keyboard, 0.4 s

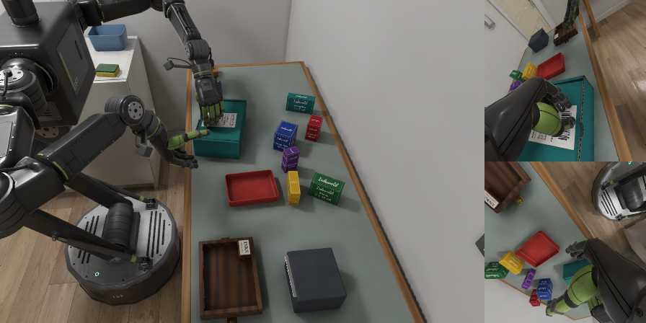R -108 598 621, 88 33 35, -34 94 -3, 96, tips 15 -13 123, 21 105 124, 4 106 125, -12 107 122, -28 104 102. L -119 701 874, -3 100 -8, -38 6 92, 16, tips 16 -31 125, 21 -62 126, 4 -62 125, -12 -63 122, -28 -65 109. Base. Camera 789, 1 72 69, 100 -1 0

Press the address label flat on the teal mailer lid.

R> d1 L> d1 r11 w1 x1 thumb -1 0 -1
